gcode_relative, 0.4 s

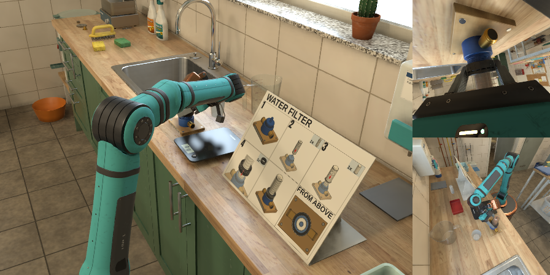R 607 473 67, -41 71 -58, -87 -50 1, 58. Base. Camera -93 -766 771, 47 73 -50, 84 -54 0

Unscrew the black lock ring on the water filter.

G91 G1 X-0.5 Y0.0 Z0.2 A0.0 B0.0 C0.0 S80.8
